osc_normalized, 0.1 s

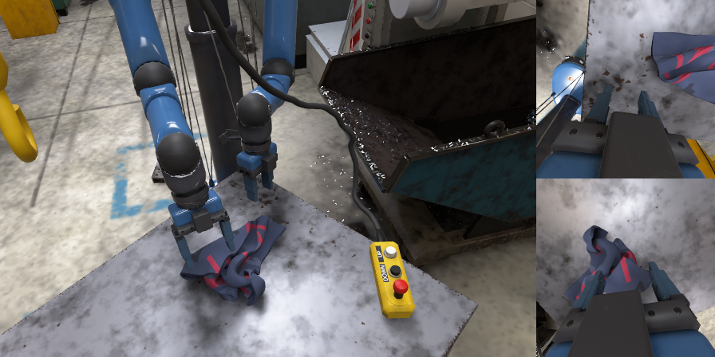R 747 -121 959, 27 7 -96, 25 -97 0, 79. L 543 22 910, 8 -3 -100, 62 -78 8, 49. Camera 1293 -76 1623, -73 12 -67, 22 97 -6

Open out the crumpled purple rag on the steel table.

[0.003, 0.001, -0.008, 0.000, 0.000, -0.042, -0.68, 0.055, 0.020, 0.003, 0.007, 0.014, 0.021, -0.02]
